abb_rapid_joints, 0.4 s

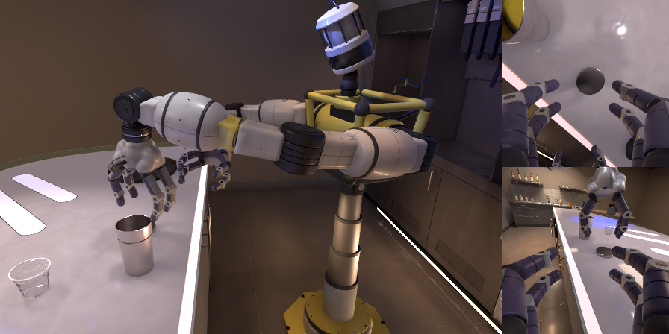R joints 85 48 -93 122 20 -19 149, 724 13 115, 53 82 -21, 85 -51 11, 116, tips 29 -71 234, 29 71 234, -29 71 234, -29 -71 234. L joints 100 16 -85 48 -81 95 -10, 931 189 116, 4 -17 -99, 72 -68 14, 116, tips 29 71 234, 29 -71 234, -29 -71 234, -29 71 234. Torso joints 569. Camera 872 1214 595, -27 -90 -34, -96 29 0
T_ROB_R: MoveAbsJ [84.9,47.8,-92.9,122.3,20.0,-19.1,149.4], vmax, fine, tool0;
T_ROB_R: g_MoveTo 116.1;
T_ROB_R: Set_thumb [29.5,-71.1,234.4];
T_ROB_R: Set_index [29.5,70.6,234.4];
T_ROB_R: Set_middle [-29.5,70.6,234.4];
T_ROB_R: Set_ring [-29.5,-70.5,234.4];
T_ROB_L: MoveAbsJ [100.0,16.3,-84.8,48.3,-81.1,95.2,-10.0], vmax, fine, tool0;
T_ROB_L: g_MoveTo 116.3;
T_ROB_L: Set_thumb [29.5,71.1,234.5];
T_ROB_L: Set_index [29.5,-70.8,234.4];
T_ROB_L: Set_middle [-29.5,-70.8,234.4];
T_ROB_L: Set_ring [-29.5,70.8,234.3];
Set_torso [568.7];

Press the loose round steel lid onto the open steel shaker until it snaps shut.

T_ROB_R: MoveAbsJ [77.5,43.9,-84.9,122.6,22.3,-31.3,150.3], vmax, fine, tool0;
T_ROB_R: Set_thumb [29.5,-70.6,234.4];
T_ROB_R: Set_index [29.5,70.8,234.4];
T_ROB_R: Set_middle [-29.5,70.8,234.4];
T_ROB_R: Set_ring [-29.5,-70.7,234.4];
T_ROB_L: MoveAbsJ [101.9,3.3,-91.3,29.8,-82.8,99.3,-13.5], vmax, fine, tool0;
T_ROB_L: g_MoveTo 116.5;
T_ROB_L: Set_thumb [29.5,71.0,233.8];
T_ROB_L: Set_index [29.5,-70.7,234.3];
T_ROB_L: Set_middle [-29.5,-70.7,234.3];
T_ROB_L: Set_ring [-29.5,71.0,234.3];
